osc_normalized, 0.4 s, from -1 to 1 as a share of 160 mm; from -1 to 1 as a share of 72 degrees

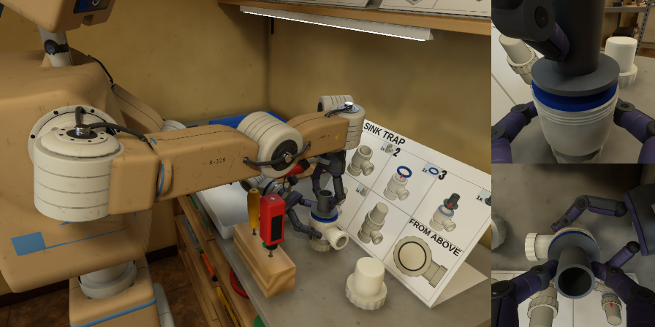R 532 -112 139, 0 0 -100, 0 100 0, 28, tips 0 -21 145, 0 23 146. L 537 -113 60, 46 -85 -26, -88 -48 0, 62, tips 0 42 146, 0 -36 146. Base. Camera 63 -688 624, 36 81 -47, 91 -41 -1

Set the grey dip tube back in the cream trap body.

[0.000, 0.003, -0.032, 0.000, 0.000, 0.000, 0.79, 0.000, 0.000, 0.000, 0.000, 0.000, 0.000, 0.000, 0.000, 0.000, 0.000, 0.000, 0.000, 0.26, 0.000, 0.000, 0.000, 0.000, 0.000, 0.000, 0.000, 0.000, 0.000]
